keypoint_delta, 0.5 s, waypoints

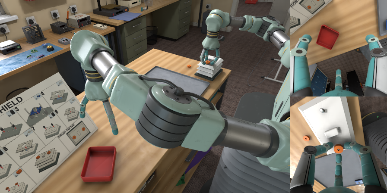R 340 550 995, -1 100 0, 0 0 -100, 34, tips 0 -25 147, 21 13 147, -22 13 147. L -150 435 456, 0 100 0, 54 0 84, 142, tips 0 82 147, 71 -41 147, -71 -41 147. Base. Camera 655, -3 62 78, 100 5 0

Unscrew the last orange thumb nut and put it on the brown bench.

R500500501548501459453500540t500501500i500500500m500500500 L500500500 B500500500
